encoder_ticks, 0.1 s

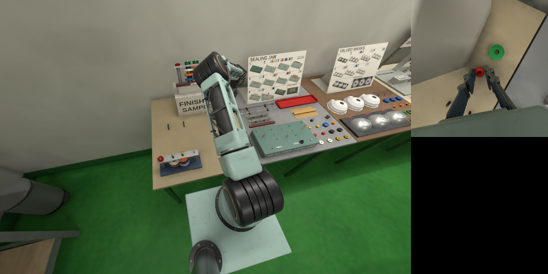R joints -5 69 -45 72 68 59 84, 660 -157 26, 19 16 -97, 65 -76 0, 26. Torso joints 382. Base. Camera -11 119 706, 54 -13 -83, -23 -97 0
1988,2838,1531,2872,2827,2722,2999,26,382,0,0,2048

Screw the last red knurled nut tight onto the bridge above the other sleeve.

1980,2823,1520,2884,2824,2732,2999,16,382,0,0,2048
